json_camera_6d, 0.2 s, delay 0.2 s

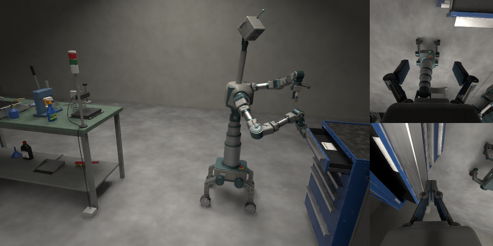R 911 99 1847, 45 75 49, -89 31 34, 0. L 935 -193 2066, -1 93 35, -23 34 -91, 96. Base. Camera 776, 1 -94 -35
{"right": {"position": [0.911, 0.099, 1.847], "rotation": [-0.098, 0.586, -0.804, -0.889, 0.312, 0.335], "gripper": 0.000}, "left": {"position": [0.935, -0.193, 2.066], "rotation": [0.974, 0.086, -0.210, -0.227, 0.344, -0.911], "gripper": 0.096}, "base": [0.000, 0.000, 0.000]}

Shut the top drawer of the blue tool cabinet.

{"right": {"position": [1.002, 0.106, 1.833], "rotation": [-0.066, 0.569, -0.819, -0.819, 0.438, 0.370], "gripper": 0.000}, "left": {"position": [0.936, -0.193, 2.066], "rotation": [0.974, 0.087, -0.210, -0.227, 0.343, -0.912], "gripper": 0.096}, "base": [0.000, 0.000, 0.000]}
